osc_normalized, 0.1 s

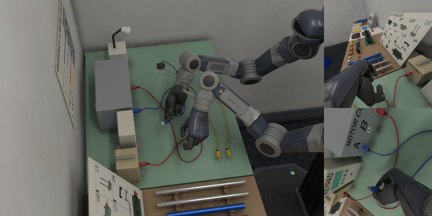R 583 -154 93, 33 87 -36, 20 -44 -88, 2, tips 15 35 124, 16 59 125, 7 45 63, -10 43 56, -22 42 51. L 551 -7 142, 44 0 -90, -1 -100 -1, 15, tips 17 -26 106, 17 -68 108, 7 -44 74, -10 -40 66, -21 -39 59. Base. Camera 711 783 1306, -7 -63 -77, -99 14 -2

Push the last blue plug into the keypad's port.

[0.083, 0.052, -0.031, 0.135, 0.032, -0.114, 1.00, 0.000, 0.000, 0.000, 0.000, 0.000, 0.000, 0.000, 0.000, 0.000, 0.000, 0.000, 0.000, 0.000, 0.000, 0.000, 0.000, 0.000, 0.000, 0.000, 0.000, 0.000, 0.69, 0.000, 0.000, 0.000, 0.000, 0.000, 0.000, 0.000, 0.000, 0.000, 0.000, 0.000, 0.000, 0.000, 0.000, 0.000, 0.000, 0.000, 0.000]
